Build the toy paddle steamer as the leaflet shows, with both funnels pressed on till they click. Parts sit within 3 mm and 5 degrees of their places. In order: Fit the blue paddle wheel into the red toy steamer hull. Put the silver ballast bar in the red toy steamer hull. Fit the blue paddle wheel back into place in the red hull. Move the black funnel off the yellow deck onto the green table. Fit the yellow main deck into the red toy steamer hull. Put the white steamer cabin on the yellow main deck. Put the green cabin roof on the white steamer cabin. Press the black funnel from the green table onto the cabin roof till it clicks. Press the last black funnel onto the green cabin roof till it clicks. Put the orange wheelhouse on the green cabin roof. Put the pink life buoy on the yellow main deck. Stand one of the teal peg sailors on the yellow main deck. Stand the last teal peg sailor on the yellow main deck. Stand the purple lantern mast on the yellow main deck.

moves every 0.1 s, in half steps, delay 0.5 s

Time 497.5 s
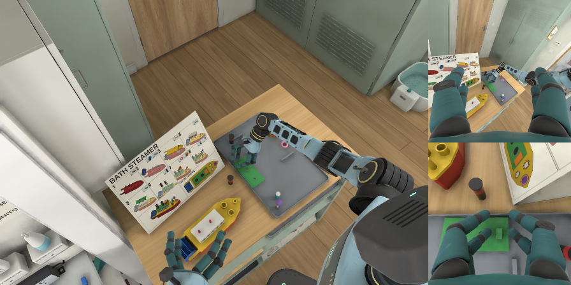C558 R505796410449578464443500582029t519477631i519523631m481523631r481478631e579728373 L477683297520518596592462488112t519566631i519434631m481434631r481566631e492716186

hold
R502498499r500499501
hold
hold
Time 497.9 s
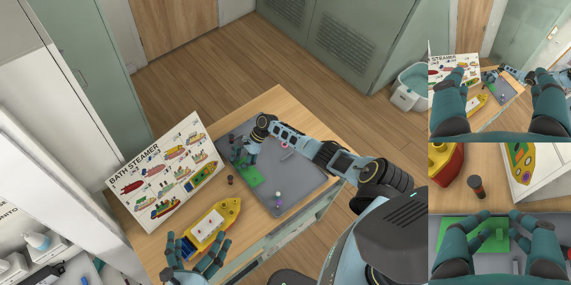C558 R505798410449578464443500582030t519477631i519523631m481523631r481477631e578728373 L477683297520518596592462488112t519566631i519434631m481434631r481566631e492716186

hold
Rt500505500i500496500m500496500r500505500
hold
Rt500505500i500496500m500496500r500505500
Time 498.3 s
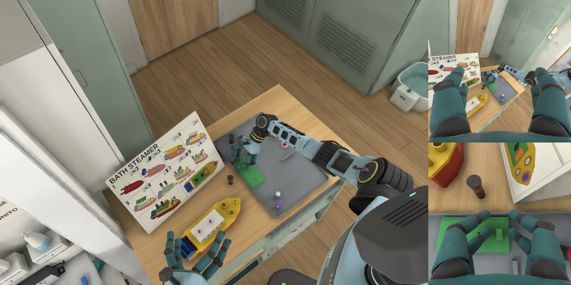C558 R505797410449578464443501582030t519477631i519523631m481523631r481477631e578728373 L477683297520518596592462488112t519566631i519434631m481434631r481566631e492716186

Rt500505500i500496500m500496500r500505500
Rt500505500i500496500m500496500r500505500
Rt500505500i500496500m500501500r500505500
Rt500505500i500496500m500501500r500505500
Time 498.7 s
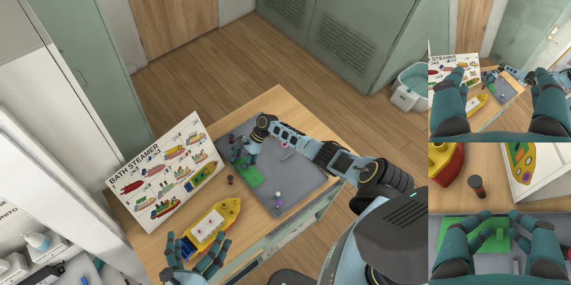C558 R506797410449578464443500582026t519480631i519521631m481522631r481479631e578728373 L477683297520518596592462488112t519566631i519434631m481434631r481566631e492716186

Rt500505500i500496500r500505500
Rt500505500i500496500r500505500
Rt500505500i500496500r500505500
Rt500505500i500496500r500505500
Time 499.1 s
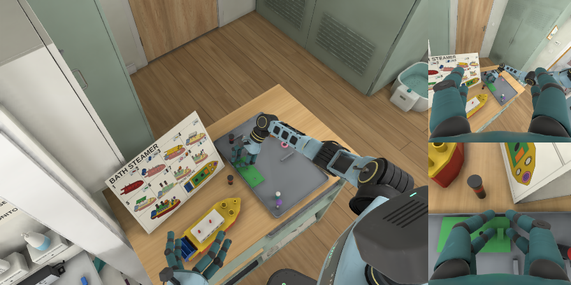C558 R506797410449578464443500582015t519486631i519517631m481519631r481484631e578728373 L477683297520518596592462488112t519566631i519434631m481434631r481566631e492716186

Ri500496500r500500499
Ri500496500r500499500
Ri500495500
Ri500497500r500501500
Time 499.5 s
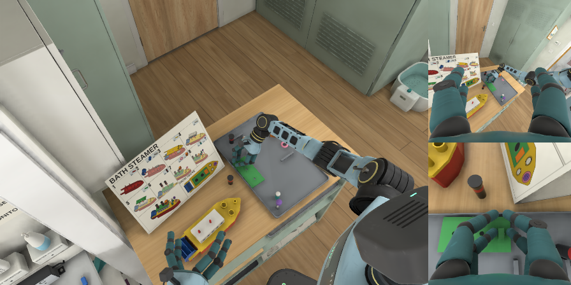C558 R506797410449578464443500582004t519492631i519512631m481520631r481489631e578728373 L477683297520518596592462488112t519566631i519434631m481434631r481566631e492716186

Rt500508496i500490495m500489497r500510496
Rt500518489i500475484m500473488r500525485
Rt500527481i500462470m500461476r500537472
Rt500530478i500459464m500458470r500540466
Rt500529479m500459470r500539466
R502496499
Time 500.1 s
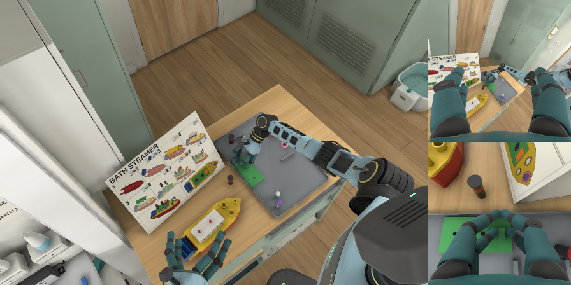C558 R506797410449578464443500582000t519495632i519508632m481520631r481491631e578728373 L477683297520518596592462488112t519566631i519434631m481434631r481566631e492716186

R502486499t500528479
R502470499
R500446496500504500500
R498426488500508500500
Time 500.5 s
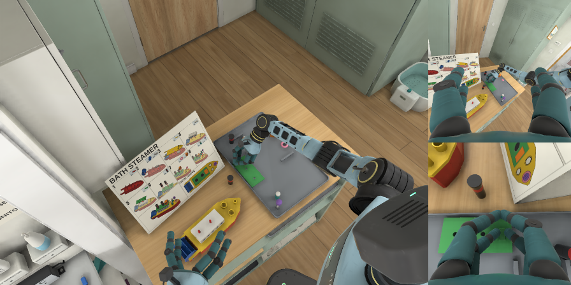C558 R506798410449578464443500582000t519498630i519507631m481516630r481494630e578728372 L477683297520518596592462488112t519566631i519434631m481434631r481566631e492716186

R491422468500520500500
R484432447500530500500
R478448432500540500500
R475460427499546503500
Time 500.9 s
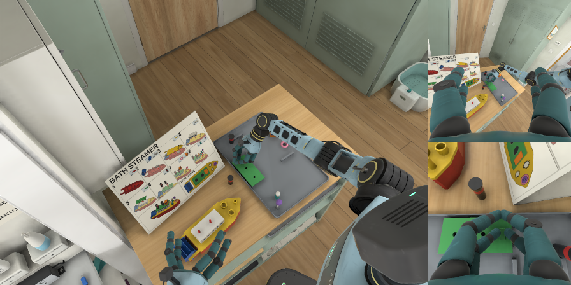C558 R505795410449578464443500582000t519498630i519507631m481516630r481494630e579728372 L477683297520518596592462488112t519566631i519434631m481434631r481566631e492716186

R474468425499548503500
R472472426499548503500
R472474426498548501500
R472476426498546501500
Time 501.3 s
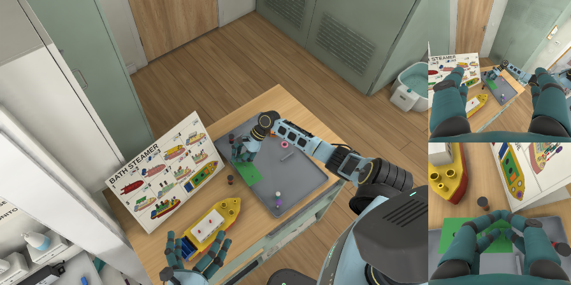C558 R504783405445579472454500589000t519498630i519507631m481516630r481494630e589731370 L477683297520518596592462488112t519566631i519434631m481434631r481566631e492716186

R473478428498546501500
R473478428501548502500
R473478428501548502500
R472478426501548502500
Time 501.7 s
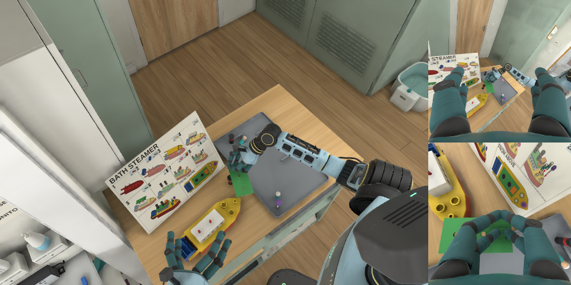C558 R499778393440579488480499598000t519498630i519507631m481516630r481494630e597737360 L477683297520518596592462488112t519566631i519434631m481434631r481566631e492716186

R473478428500548500500
R471478429500548500500
R471478429500548500500
R471482429500548500500
